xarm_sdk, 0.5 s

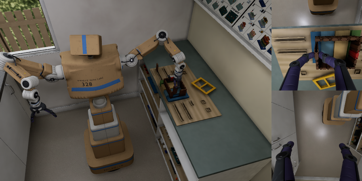R 255 -381 269, 0 0 -100, 0 100 0, 126, tips 0 -74 146, 0 74 147. L 128 639 163, 0 0 -100, -100 1 0, 6, tips 0 11 145, 0 -11 146. Base. Camera 1207 -3 1390, -66 18 -72, 27 96 -1
right.set_servo_cartesian([255.2, -380.7, 268.7, 180.0, -0.1, 180.0])
right.set_gripper_position(850)
right.move_thumb(0.0, -74.4, 146.1)
right.move_index(0.0, 73.6, 146.7)
left.set_servo_cartesian([128.4, 638.9, 162.8, -179.7, -0.1, -90.6])
left.set_gripper_position(38)
left.move_thumb(0.0, 10.9, 145.1)
left.move_index(0.0, -11.2, 145.8)
base.move(0.0, 0.0, 0.0)

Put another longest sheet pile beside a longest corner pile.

right.set_servo_cartesian([255.3, -380.7, 268.7, 180.0, -0.2, 180.0])
left.set_servo_cartesian([129.0, 639.6, 149.8, -179.7, 0.0, -90.6])
left.set_gripper_position(0)
left.move_thumb(0.0, -8.9, 135.1)
left.move_index(0.0, 17.3, 129.0)
base.move(-0.2, -0.1, 0.0)
